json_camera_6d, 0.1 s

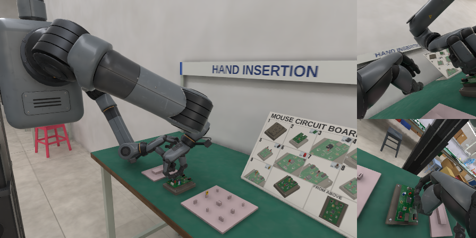R -19 225 871, -3 98 21, -93 4 -36, 0, tips 17 40 107, 24 52 108, 6 44 69, -13 41 61. L -5 144 992, 88 47 7, -47 88 9, 26, tips 17 -26 124, 25 -68 125, 6 -68 124, -13 -41 66. Base. Camera 460, 0 -97 -24
{"right": {"position": [-0.019, 0.225, 0.871], "rotation": [0.357, 0.209, -0.910, -0.933, 0.045, -0.356], "gripper": 0.000, "thumb": [0.017, 0.040, 0.107], "index": [0.024, 0.052, 0.108], "middle": [0.006, 0.044, 0.069], "ring": [-0.013, 0.041, 0.061]}, "left": {"position": [-0.005, 0.144, 0.992], "rotation": [0.015, 0.115, -0.993, -0.471, 0.877, 0.095], "gripper": 0.026, "thumb": [0.017, -0.026, 0.124], "index": [0.025, -0.068, 0.125], "middle": [0.006, -0.068, 0.124], "ring": [-0.013, -0.041, 0.066]}, "base": [0.000, 0.000, 0.000]}

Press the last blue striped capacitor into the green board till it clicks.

{"right": {"position": [-0.002, 0.223, 0.855], "rotation": [0.358, 0.208, -0.910, -0.933, 0.036, -0.358], "gripper": 0.007, "thumb": [0.017, 0.029, 0.108], "index": [0.025, 0.064, 0.109], "middle": [0.006, 0.044, 0.075], "ring": [-0.013, 0.040, 0.066]}, "left": {"position": [-0.005, 0.143, 0.992], "rotation": [0.015, 0.116, -0.993, -0.471, 0.877, 0.095], "gripper": 0.026, "thumb": [0.017, -0.026, 0.124], "index": [0.025, -0.068, 0.125], "middle": [0.006, -0.068, 0.125], "ring": [-0.013, -0.041, 0.066]}, "base": [0.000, 0.000, 0.000]}
